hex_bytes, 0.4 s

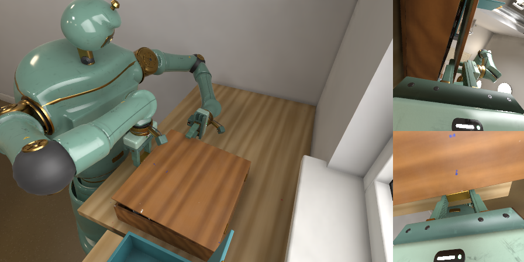R -169 561 559, -10 99 5, -41 0 -91, 50. L -21 567 661, -42 0 -91, 13 -99 -6, 20. Base. Camera 672, 1 63 78, 100 -1 0

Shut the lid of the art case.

800800800800800800A467FC7FA673800800800D23800800800
